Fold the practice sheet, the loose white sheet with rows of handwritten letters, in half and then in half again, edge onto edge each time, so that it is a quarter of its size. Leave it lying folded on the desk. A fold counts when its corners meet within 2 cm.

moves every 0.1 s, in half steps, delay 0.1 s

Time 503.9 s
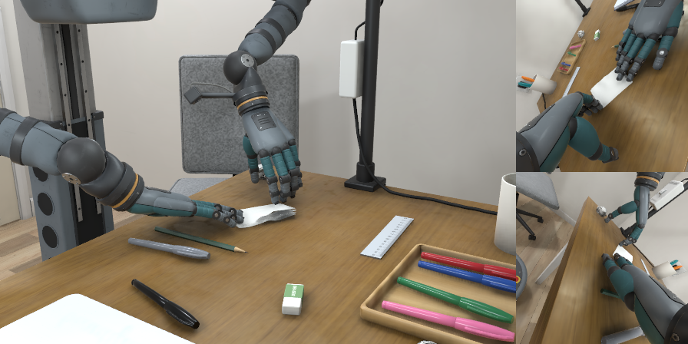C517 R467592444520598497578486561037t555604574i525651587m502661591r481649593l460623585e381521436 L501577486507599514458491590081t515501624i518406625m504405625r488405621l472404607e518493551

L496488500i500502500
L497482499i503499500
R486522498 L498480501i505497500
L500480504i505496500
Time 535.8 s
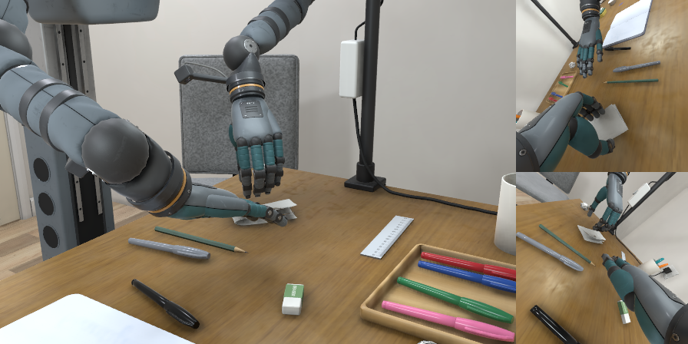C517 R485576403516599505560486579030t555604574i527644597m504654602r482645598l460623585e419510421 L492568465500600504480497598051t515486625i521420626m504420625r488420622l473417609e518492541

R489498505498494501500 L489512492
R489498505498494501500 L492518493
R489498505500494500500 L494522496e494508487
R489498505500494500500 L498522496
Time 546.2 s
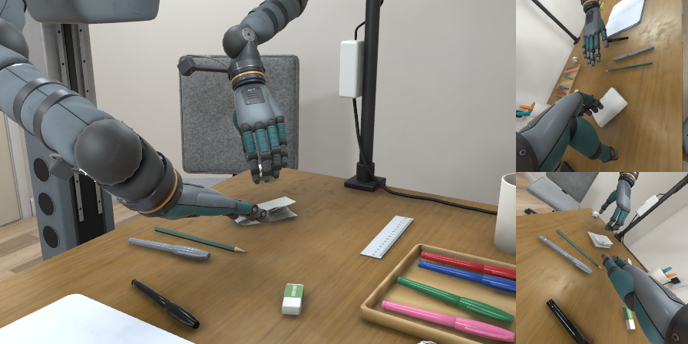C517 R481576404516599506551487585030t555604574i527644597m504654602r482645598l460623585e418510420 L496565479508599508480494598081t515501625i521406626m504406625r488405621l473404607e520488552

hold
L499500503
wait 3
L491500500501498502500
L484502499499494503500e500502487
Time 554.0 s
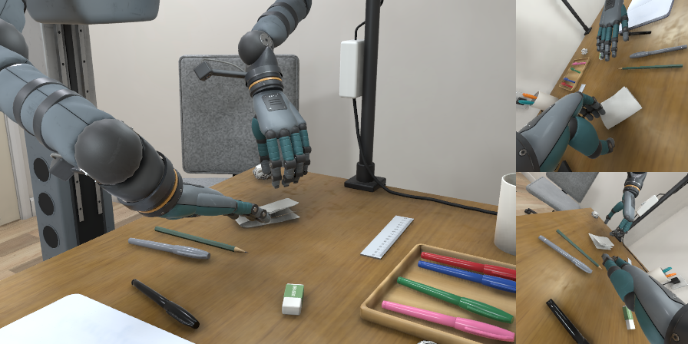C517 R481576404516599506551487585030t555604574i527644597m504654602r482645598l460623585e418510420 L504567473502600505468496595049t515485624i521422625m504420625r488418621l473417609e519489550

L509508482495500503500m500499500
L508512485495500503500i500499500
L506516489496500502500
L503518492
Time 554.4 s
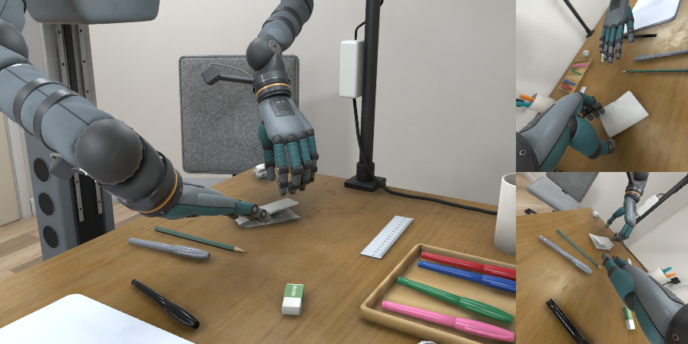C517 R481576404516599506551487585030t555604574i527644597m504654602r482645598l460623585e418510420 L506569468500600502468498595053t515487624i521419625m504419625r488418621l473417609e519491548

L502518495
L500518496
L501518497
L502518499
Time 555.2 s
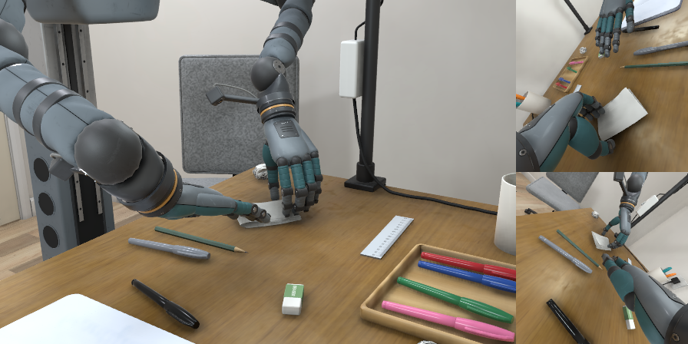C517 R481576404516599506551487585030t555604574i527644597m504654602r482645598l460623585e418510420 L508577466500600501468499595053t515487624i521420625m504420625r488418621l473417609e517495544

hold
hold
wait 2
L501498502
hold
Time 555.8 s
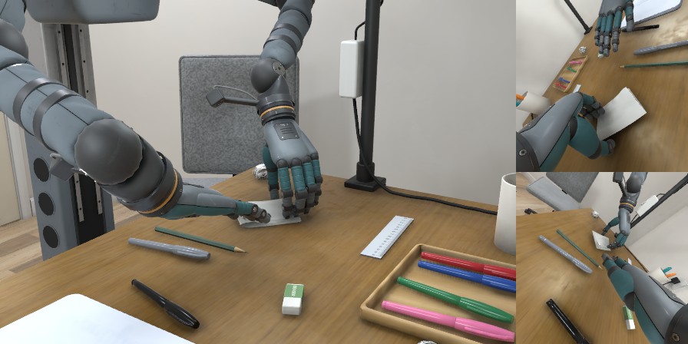C517 R481576404516599506551487585030t555604574i527644597m504654602r482645598l460623585e418510420 L507577466500600501468499595053t515487624i521420625m504420625r488418621l473417609e517495544

hold
L499498503
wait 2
L499500503502500504500
L501500502503500507500
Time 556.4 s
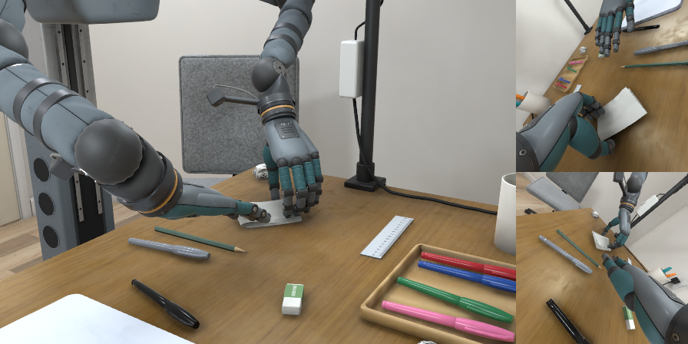C517 R481576404516599506551487585030t555604574i527644597m504654602r482645598l460623585e418510420 L508577466500600501468499595053t515487624i521420625m504420625r488418621l473417609e517495544

L500500500503500505500
hold
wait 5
L499502503
hold
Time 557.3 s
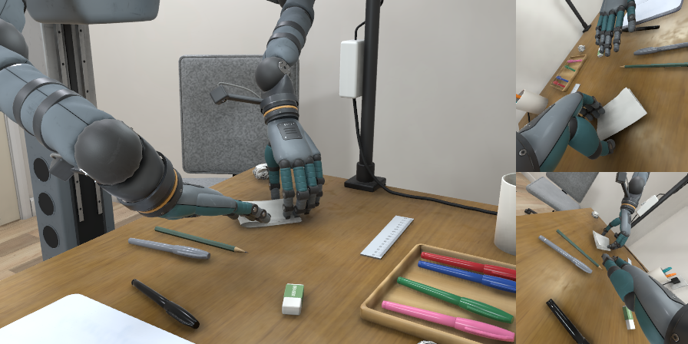C517 R481576404516599506551487585030t555604574i527644597m504654602r482645598l460623585e418510420 L508577465496600503468496595053t515487624i521420625m504420625r488418621l473417609e517494543

hold
hold
L499502503
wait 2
L497500504i500507500m500508500r500507500l500505500
Lm500507501r499508501l499510501
Li500508500m500507500r499508500l499510501
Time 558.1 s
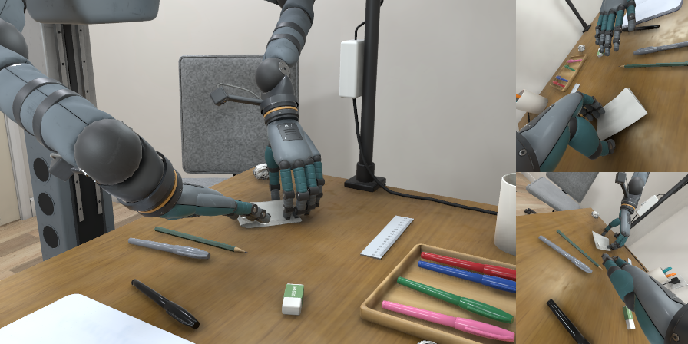C517 R481576404516599506551487585030t555604574i527644597m504654602r482645598l460623585e418510420 L508578465497600503468496595051t515487624i521421625m504421625r488420621l473418609e517494543

Li500507500m500507500r500508500l500508500
Li500506500
hold
hold
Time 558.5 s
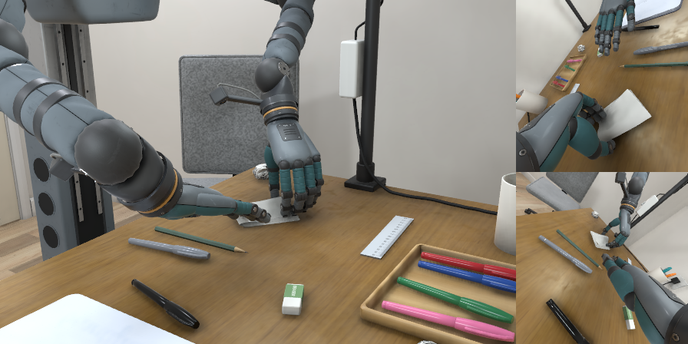C517 R481576404516599506551487585030t555604574i527644597m504654602r482645598l460623585e418510420 L508578466497600503468496595042t515488624i521430625m504431625r487431622l472429610e517494543

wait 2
Li500506500m500507500r500507500l500507500
Lm500506501l500508500
Lm500506500r500507500
Li500505499m500505499
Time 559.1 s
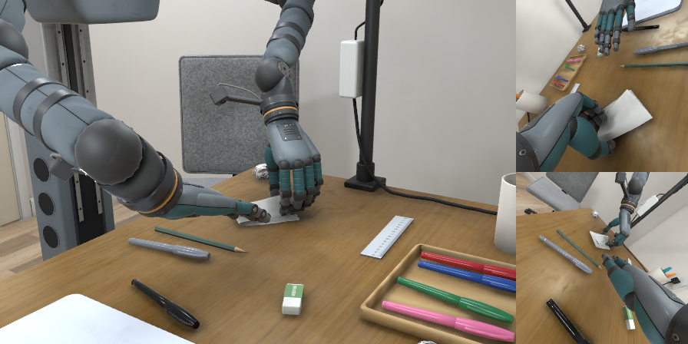C517 R481576404516599506551487585030t555604574i527644597m504654602r482645598l460623585e418510420 L508578466497600503468496595036t515488624i521437626m504437626r488438622l472436610e517494543

Li500503500
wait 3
Lm500501500
hold
hold
L500498500
L500496500
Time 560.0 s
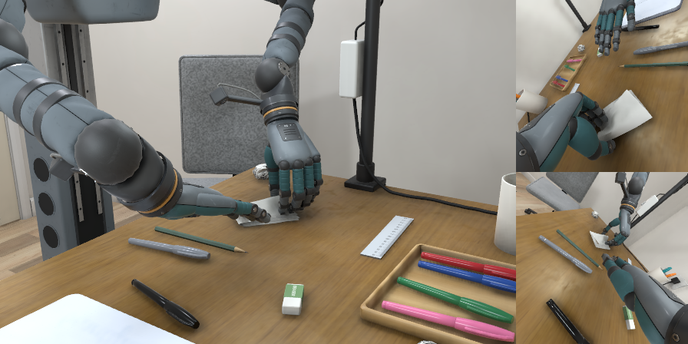C517 R481576404516599506551487585030t555604574i527644597m504654602r482645598l460623585e418510420 L508578466496600503468496595032t515488624i521440626m504441625r488440622l472438609e517494543

L499492503
L499490503
L499494503
hold
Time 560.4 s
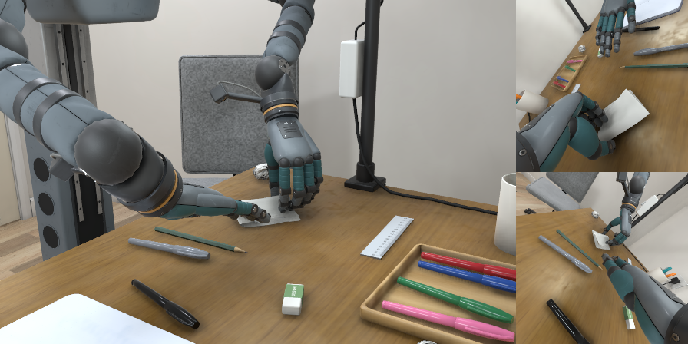C517 R481576404516599506551487585030t555604574i527644597m504654602r482645598l460623585e418510420 L508576465497600503468496595032t515488624i521440626m504442625r488440622l472438609e518493543

hold
hold
L497492504t500492500i500487500m500487500r500491500l500488500
L495484504t500497500i500482500m500484500r500485500l500485500
L498478505t500504500i500480500m500481500r500480500l499481500
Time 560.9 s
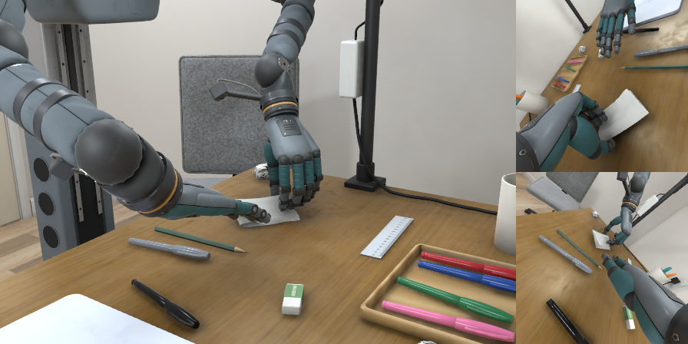C517 R481576404516599506551487585030t555604574i527644597m504654602r482645598l460623585e418510420 L507575466496600503468496595035t515484624i521434626m504435625r488436622l472432610e518493544

L498478505t500513500i500480500m500481500r500478500l500483500
L496476506t500516500i500482499m500482500r500483501l501484498
L495476509i500488500m500485500r500486500
L496476511l501493497
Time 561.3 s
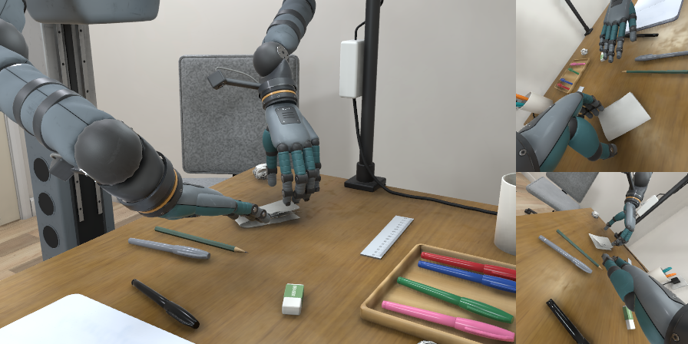C517 R481576404516599506551487585030t555604574i527644597m504654602r482645598l460623585e418510420 L507570467497600503468496595072t515497624i521409625m504411625r487410623l472409609e519490545

L496476511i500499500r500496499
L495482513
L492490517502500499500l499498499
L491494518503500496500
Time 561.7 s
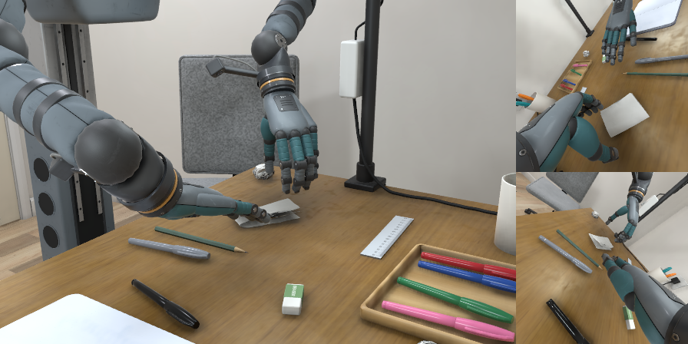C517 R481576404516599506551487585030t555604574i527644597m504654602r482645598l460623585e418510420 L506566469497600503468496595080t515501624i521406625m504406625r487405622l473407608e520488548

L489496519505500496500
L485498520505500496500
L484498523504502494500e502496504
L482498524504502494500
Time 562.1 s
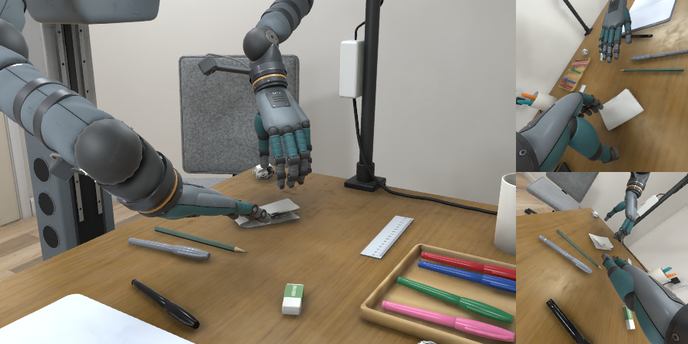C517 R481576404516599506551487585030t555604574i527644597m504654602r482645598l460623585e418510420 L504565473500600506468494595080t515501624i521406625m504406625r487405622l473408608e520488550

L484496523
L484498523503500496500
L488498521503500496500
L492500515
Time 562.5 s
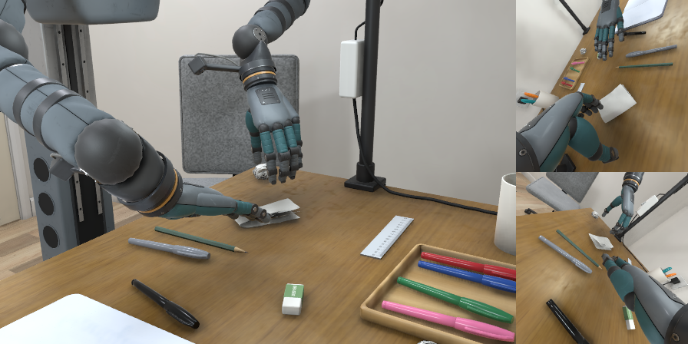C517 R481576404516599506551487585030t555604574i527644597m504654602r482645598l460623585e417510420 L501565478504600508468494595080t515501624i521406625m504406625r487405622l473408608e520488552

L496500506
hold
hold
L496500495t500494500i500506500m500506500r500505500l500506501
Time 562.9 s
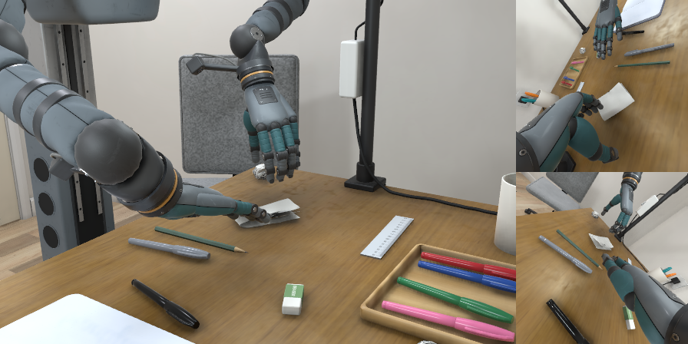C517 R481576404516599506551487585030t555604574i527644597m504654602r482645598l460623585e417510420 L500565479504600508468493595080t515501624i521406625m504406625r487405622l473408608e520488553

L495500489t500488500i500511500m500511500r500511500
L493502486t500487500i500512500m500512500r500512500
L492502484t500496500i500502500m500501500r500507500l499500499
L492502482497500499500t500487500i500506500m500503500r500504500l499500498
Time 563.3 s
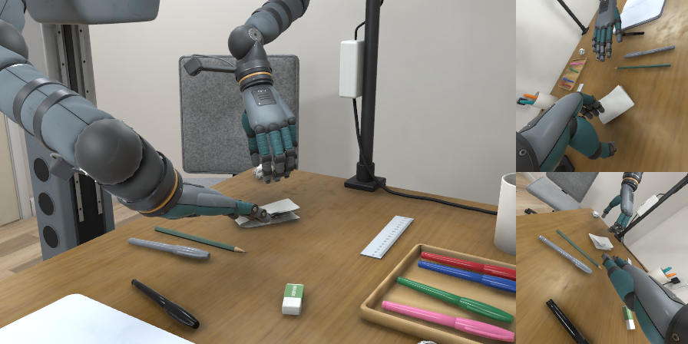C517 R481576404516599506551487585030t555604574i527644597m504654602r482645598l460623585e417510420 L500565476504600508468493595060t515491624i521416625m504415625r487415622l474417611e520489550

L491502480t500501500i500501500m500501500l499497498
L489504481498498501500t500490499i500507499m500505499l499500498
L488504484498498501500t500503500i501500500m500502500
L488504484i500499500
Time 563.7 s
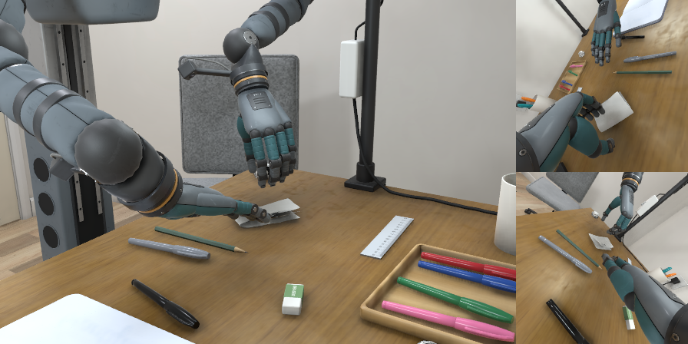C517 R481576404516599506551487585030t555604574i527644597m504654602r482645598l460623585e417510420 L497566471504600507467494594049t515483624i521421625m504419625r487418622l473416609e519491546

L488504484496500500500e497504479
L485504483
L487504482496500500500
L484504481495500498500
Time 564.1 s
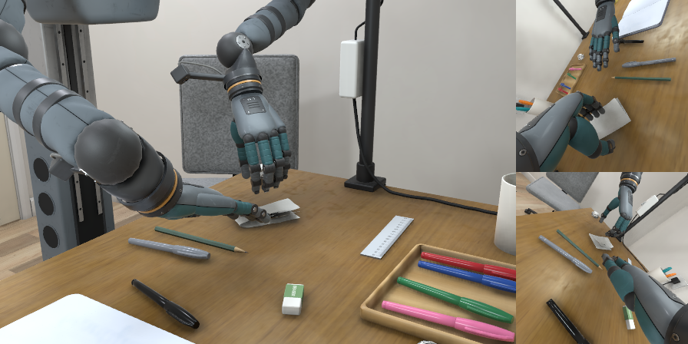C517 R481576404516599506551487585030t555604574i527644597m504654602r482645598l460623585e417510420 L495567467504600505467496594053t515487625i521419625m504419625r487418622l473417609e518492542

L483504482495500498500
L483508483495500498500
L487510486
L491514491
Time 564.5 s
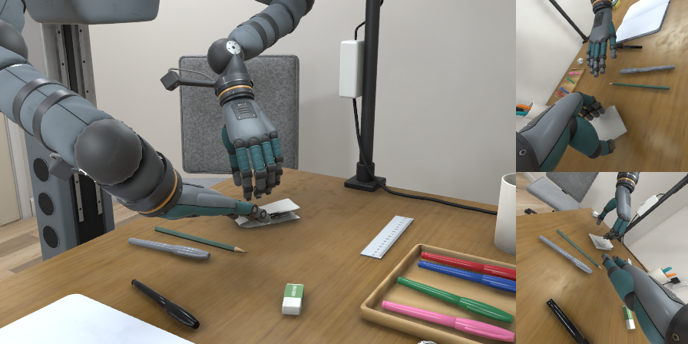C517 R481576404516599506551487585030t555604574i527644597m504654602r482645598l460623585e417510420 L492568463505600502467500595053t515487625i521419625m504419625r487418622l473417609e516496538

L497516493
L497518495
L498520496
L499520498
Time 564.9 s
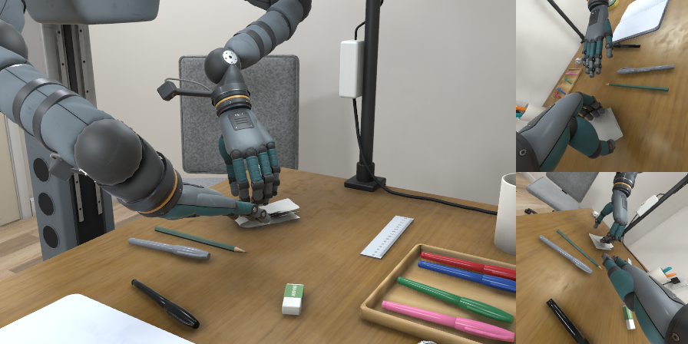C517 R481576404516599506551487585030t555604574i527644597m504654602r482645598l460623585e417510420 L491572460505600502467500595053t515487625i521419625m504419625r487418622l473417609e514499536

L500518500
L501516502
L498514501
L498508501
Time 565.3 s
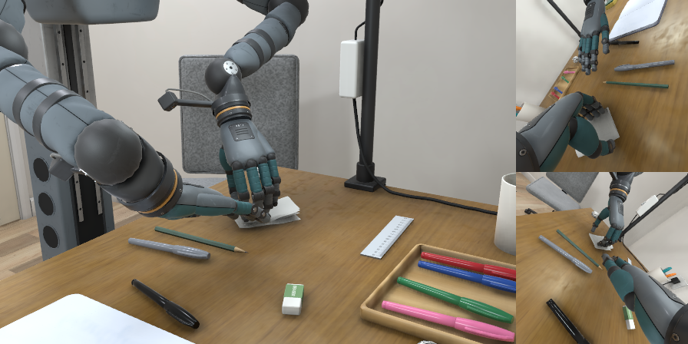C517 R481576404516599506551487585030t555604574i527644597m504654602r482645598l460623585e417510420 L491576460505600502467500595053t515487625i521419625m504419625r487418622l473417609e513501535

L499502503
hold
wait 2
L501502502498500501500
L501504502496500502500
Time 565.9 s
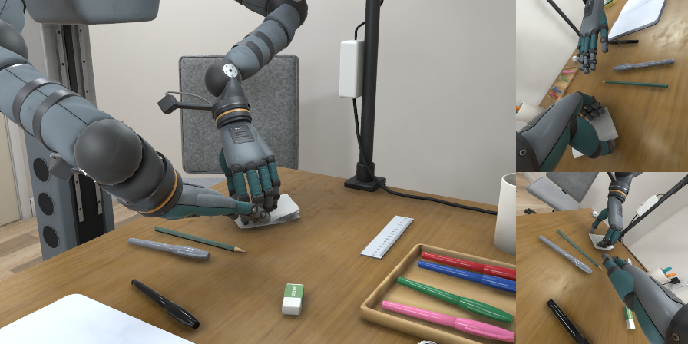C517 R481576404516599506551487585030t555604574i527644597m504654602r482645598l460623585e417510420 L491577460505600501467500595053t515487625i521419625m504419625r487418622l473417609e512502535

hold
hold
L499500503
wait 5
L501502502
hold
hold
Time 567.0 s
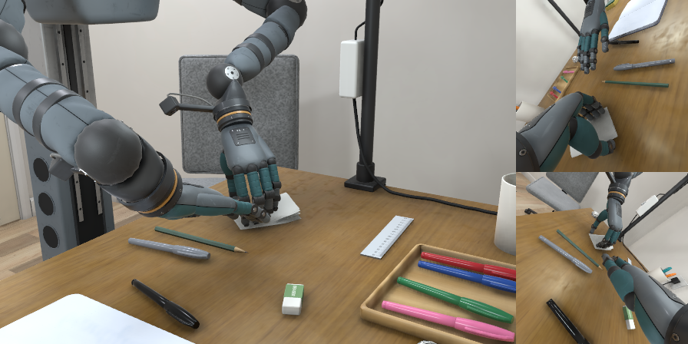C517 R481576404516599506551487585030t555604574i527644597m504654602r482645598l460623585e418510420 L491578459504600500467501595053t515487624i521419625m504419625r487418622l473417609e512502536

Lt499500500
hold
hold
L499502503501500502500
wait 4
Li501507501m500507501r500508500l499511501
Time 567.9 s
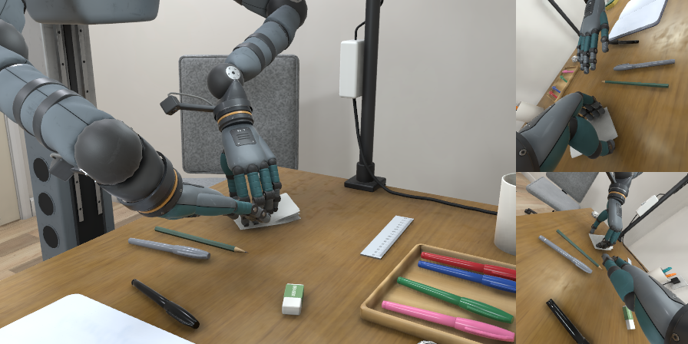C517 R481576404516599506551487585030t555604574i527644597m504654602r482645598l460623585e418510420 L491578459503600500467501595053t515487624i521419625m504419625r487418622l473417609e512502536

Li501506501
Li501506501m500507501r500508500l500509500
Li500508500m500508500r500508500l501505499
Li500508500m500509499
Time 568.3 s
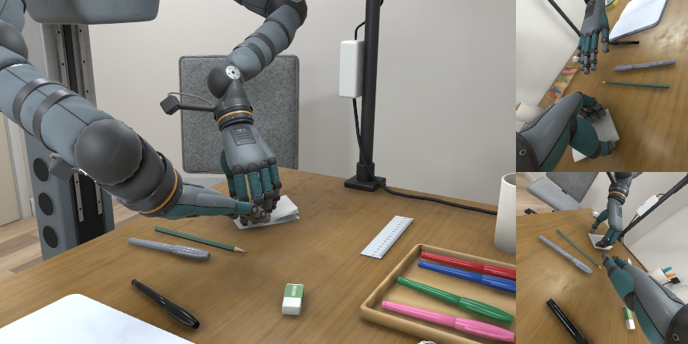C517 R481576404516599506551487585030t555604574i527644597m504654602r482645598l460623585e418510420 L491578459503600500468501595048t515488625i521425626m504425627r487427622l472428610e512502536

Li500509499m500508499
Li500508499
hold
hold
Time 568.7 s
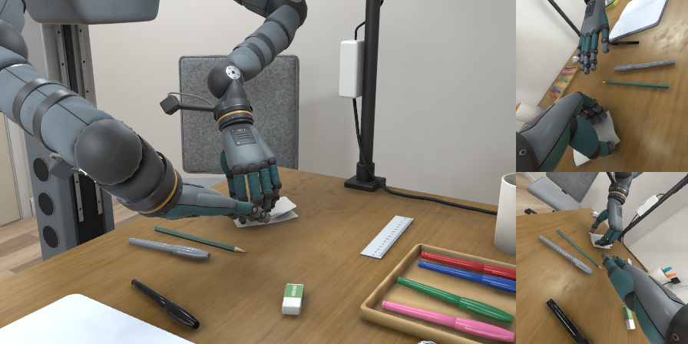C517 R481576404516599506551487585030t555604574i527644597m504654602r482645598l460623585e418510420 L491578459503600500468501595042t514489625i521431626m504433626r487432622l472430609e512502536

Lt501498500
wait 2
L498502505
L498500505
L500496504
L499492503
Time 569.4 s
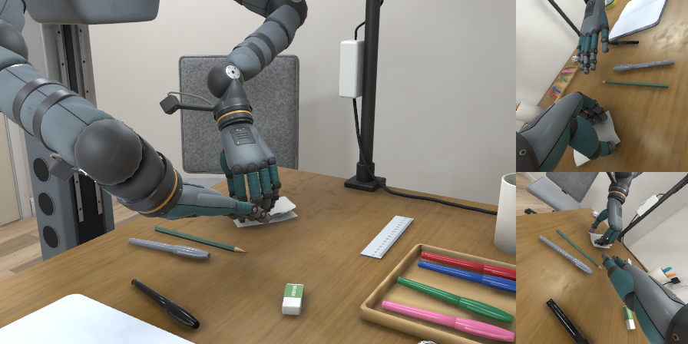C517 R481576404516599506551487585030t555604574i527644597m504654602r482645598l460623585e418510420 L491578459503600500467501595039t515488625i521436626m504434625r488432622l472430609e512502536

hold
hold
hold
L499492503t500496500i500487500m500490500r500491500l500491500
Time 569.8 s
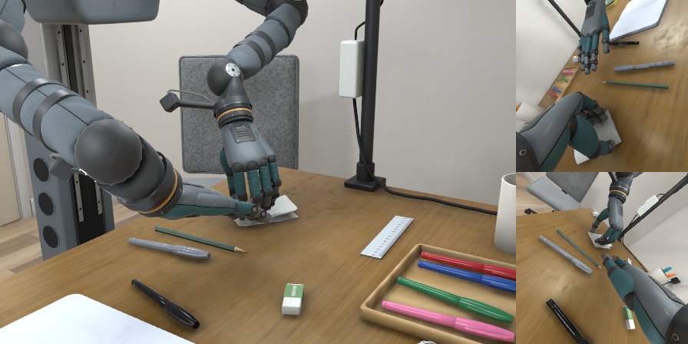C517 R481576404516599506551487585030t555604574i527644597m504654602r482645598l460623585e417510420 L491577459503600501467500595037t515487625i521436625m504434625r488432622l472430609e513502536

L498484505t500501500i500481500m500485500r500485500l500485500
L498480505t500508500i500478500m500485500r500486500l500481500
L499478507m500486500r500487500l500488500
L500476509
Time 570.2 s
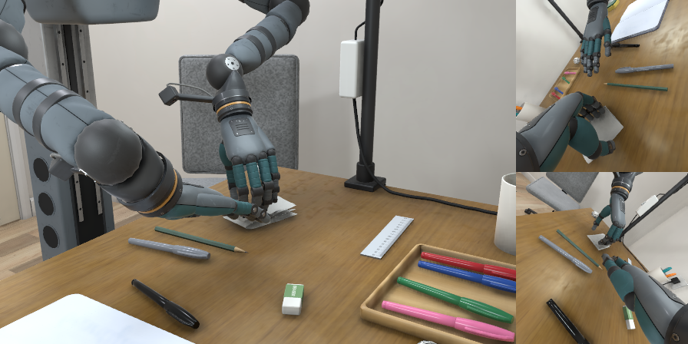C517 R481576404516599506551487585030t555604574i527644597m504654602r482645598l460623585e417510420 L490574460503600500467501595058t515490625i521416626m504419626r487418622l472412609e513501537

L501474513l500499500
L502476514
L505478515
L506484517502500499500
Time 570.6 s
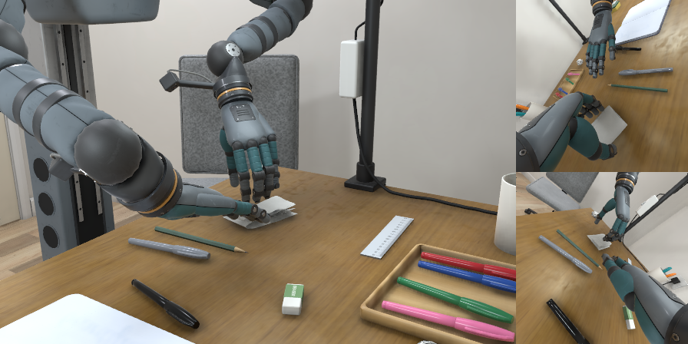C517 R481576404516599506551487585030t555604574i527644597m504654602r482645598l460623585e417510420 L491568462503600500467501595068t515495625i521412625m504412626r487412622l472410609e515498539

L503490521504500500500e508482507
L504494522504500500500
L504494522504500500500
L505496524504500500500
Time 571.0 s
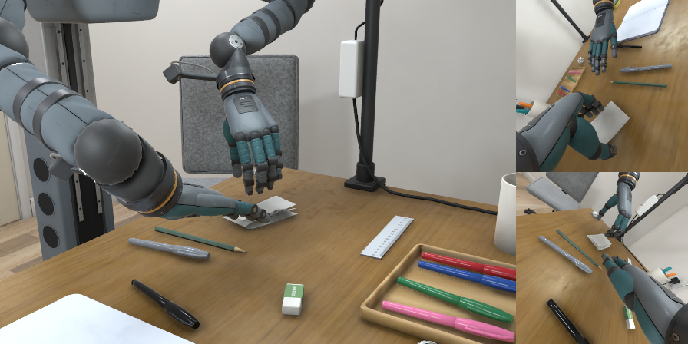C517 R481576404516599506551487585030t555604574i527644597m504654602r482645598l460623585e418510420 L492566466503600503467498595068t515495625i521412625m504412626r487411622l472410609e517495541

L505496524504500498500
L503496525504500498500
L504496527506500499500
L504498527
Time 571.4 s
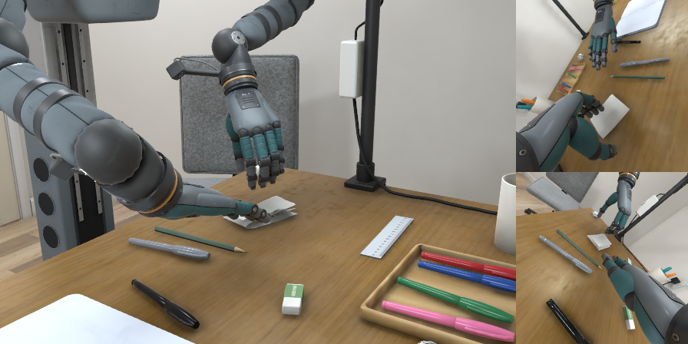C517 R481576404516599506551487585030t555604574i527644597m504654602r482645598l460623585e418510420 L493565471504600506467495594068t515495625i521412625m504412626r487411622l472410609e518493545

L505500524504500498500
L501500517
hold
hold
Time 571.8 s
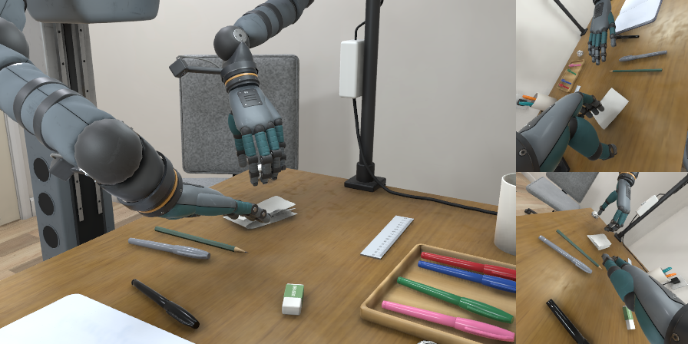C517 R481576404516599506551487585030t555604574i527644597m504654602r482645598l460623585e418510420 L494565476505600509467493594068t515495625i521412625m504412626r487411622l472410609e518492548

hold
R496492502 L503490505t500506500i500494500m500494500r500494500l500495498
R493486503 L506478513t500511500i500489500m500489500r500488500l500492497
R490484502 L505470520t500515499i500485499m500484500r500484500l500488494e509474515
R490484502 L506468522t500512498i500488498m500488499r500490500l500490495
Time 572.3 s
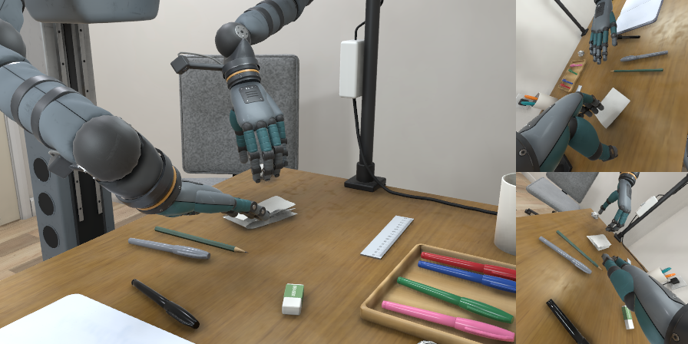C517 R480574404516599506551487585030t555604574i527644597m504654602r482645598l460623585e416510420 L495563476505600509467493594079t515500625i521406626m504406626r487406622l472406608e519491549

R492482502 L507470525r500493499l500493496
R491480500 L511472528501498502500
R491478500 L512472530498494501500m500499500
R489478501 L512472530496490502500
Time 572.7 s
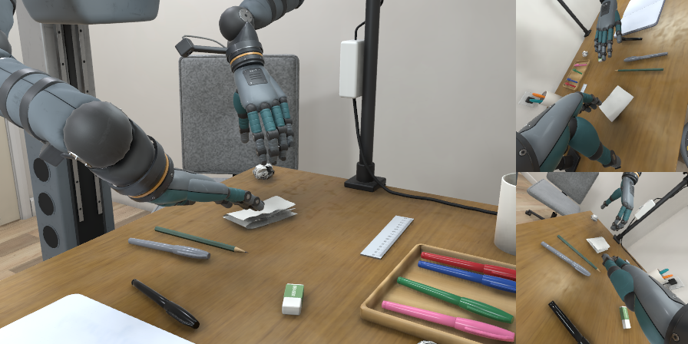C517 R478571404516599506551487585030t555604574i527644597m504654602r482645598l460623585e413510418 L497556482504600509467493594096t515512623i521395624m504394625r487394622l472396602e520485555

R489478501 L513472532496488502500
R489480501 L512474534495486503500l500501501
R490480502 L513476536495484503500
R490480502 L515480537495484503500l499500500
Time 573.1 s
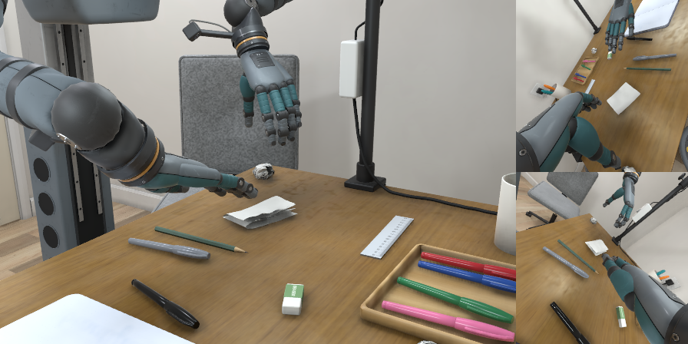C517 R476566403516599506551487585030t555604574i527644597m504654602r482645598l460623585e409509417 L500550488502600505459496591096t515512623i521394624m504394625r487393621l472396602e519482565

R491480500 L514482535494484501500l500499500
R493482499 L513484533496486500500
R491484500 L513486533496488502500
R492486502 L512488530496490502500
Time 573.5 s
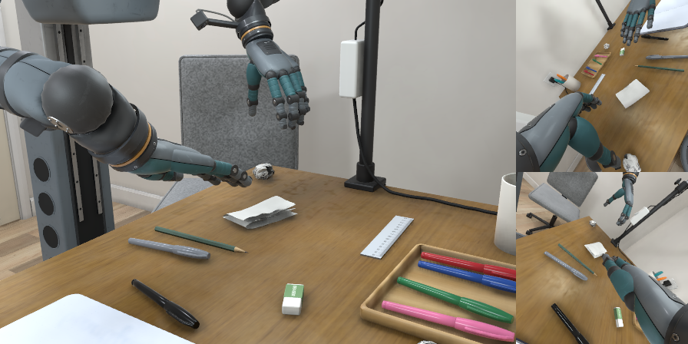C517 R475562403516599506551487585030t555604574i527644597m504654602r482645598l460623585e406508416 L503546495501600502448499586096t515512623i521394624m504394625r487393621l472396602e516480576

R495490503 L506494517498494501500
hold
hold
hold
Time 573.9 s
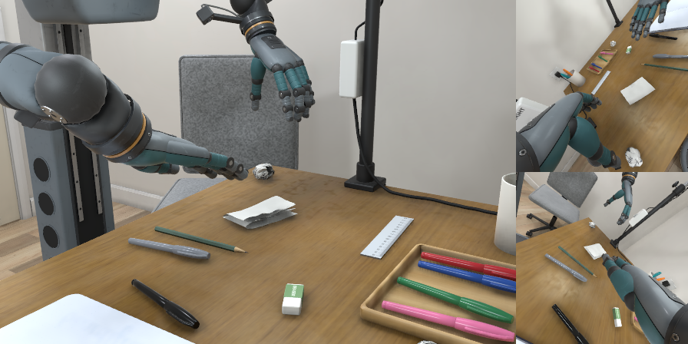C517 R474560403516599506551487585030t555604574i527644597m504654602r482645598l460623585e405507416 L505545499500600500444500583096t515512623i521394624m504394625r487393621l472395602e513478581

L499500503
R496500502
hold
R498500501
